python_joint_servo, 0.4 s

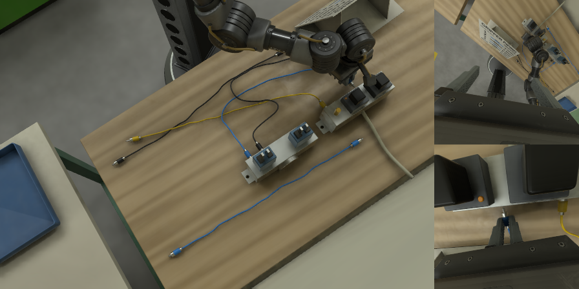R joints 23 -2 -9 75 -42 -88 74, 558 -140 42, 16 2 -99, -38 -92 -8, 12. L joints 147 -3 -122 93 -49 55 -169, 458 1 571, 0 0 -100, 0 -100 0, 110. Torso joints 941. Base. Camera 535 -691 1111, -19 18 -96, 87 48 -8
right.servo_j([0.399, -0.037, -0.157, 1.309, -0.736, -1.540, 1.298])
right.gripper.move(0.012)
left.servo_j([2.574, -0.061, -2.130, 1.623, -0.856, 0.967, -2.956])
left.gripper.move(0.110)
torso.move(0.941)
base.move(0.000, 0.000, 0.000)

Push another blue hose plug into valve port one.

right.servo_j([0.468, -0.032, -0.336, 1.210, -0.589, -1.465, 1.398])
right.gripper.move(0.000)
